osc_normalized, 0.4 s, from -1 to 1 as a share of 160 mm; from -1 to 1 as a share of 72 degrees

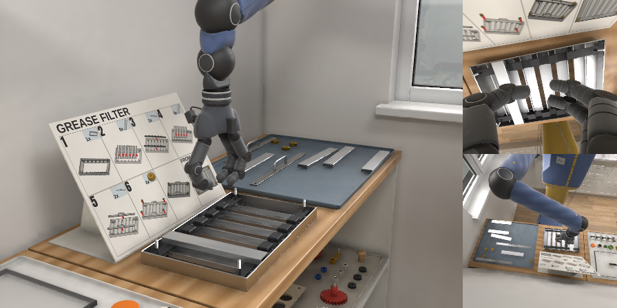R 671 112 113, 0 1 -100, -15 -99 -1, 30, tips 0 -28 158, 15 25 160, -15 25 160. Base. Camera 56 973 488, 54 -80 -28, -83 -56 -1

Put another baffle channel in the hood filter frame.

[0.205, -0.536, -0.001, -0.004, -0.003, -0.205, 0.60, 0.000, 0.000, 0.000, 0.000, 0.000, 0.000, 0.000, 0.000, 0.000, 0.000, 0.000, 0.000]
